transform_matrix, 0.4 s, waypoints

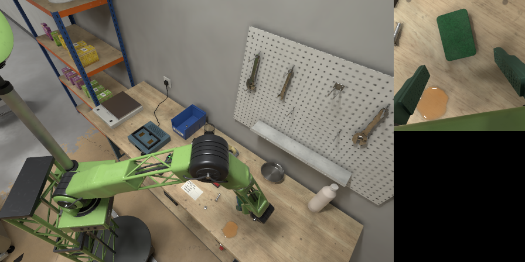R 902 -46 92, 0 43 -91, 100 0 0, 104. Base. Camera 582 -495 1299, 5 65 -76, 100 -9 0
matrix: 0.001 1.000 -0.001 0.902 0.905 -0.001 0.425 -0.046 0.425 -0.001 -0.905 0.092; gripper: 0.104
base: 0.000 0.000 0.000

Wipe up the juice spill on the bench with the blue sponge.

matrix: 0.003 1.000 0.000 0.902 0.904 -0.003 0.427 -0.040 0.427 -0.002 -0.904 0.086; gripper: 0.094
